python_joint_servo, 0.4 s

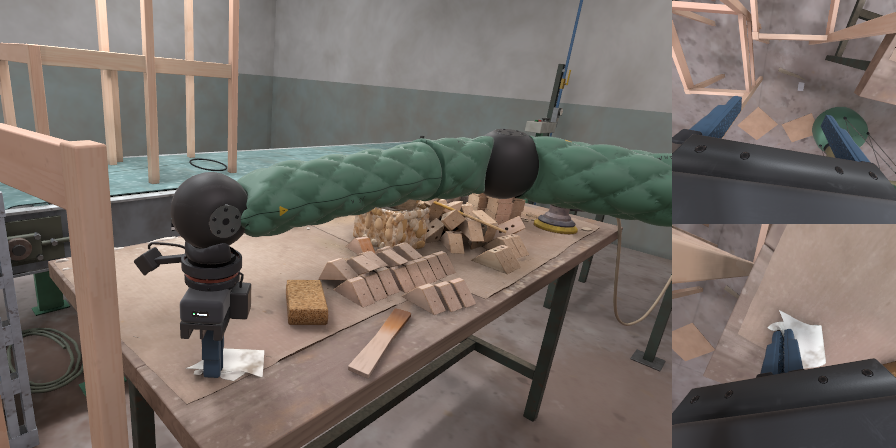R joints 93 -16 -96 66 -86 86 -145, 701 431 764, 1 -1 -100, 73 -68 1, 4. L joints -53 87 74 103 93 -110 11, 558 735 951, 0 0 -100, 0 -100 0, 110. Torso joints 450. Camera 260 684 1125, 66 -69 -31, -70 -71 8
right.servo_j([1.616, -0.281, -1.671, 1.144, -1.501, 1.493, -2.538])
right.gripper.move(0.004)
left.servo_j([-0.931, 1.516, 1.284, 1.806, 1.617, -1.914, 0.197])
left.gripper.move(0.110)
torso.move(0.450)

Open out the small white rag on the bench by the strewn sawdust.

right.servo_j([1.665, -0.273, -1.632, 1.144, -1.470, 1.538, -2.547])
right.gripper.move(0.006)
left.servo_j([-0.930, 1.515, 1.285, 1.808, 1.617, -1.915, 0.198])
